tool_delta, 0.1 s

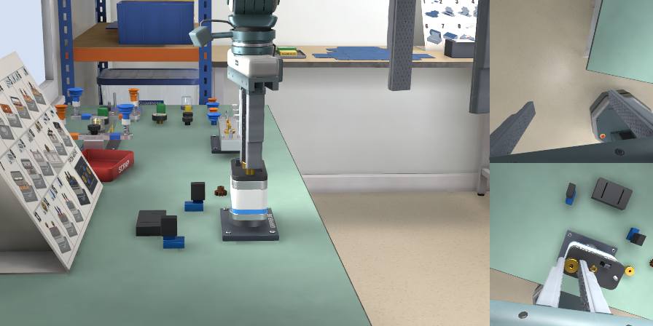R 12 310 1202, 0 100 0, -26 0 97, 23. L 200 132 804, 0 100 0, -40 0 92, 128. Base. Camera 439, 0 26 97, 100 -1 0

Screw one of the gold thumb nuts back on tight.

R500501501500500571495 L500500500500500500500 B500500500
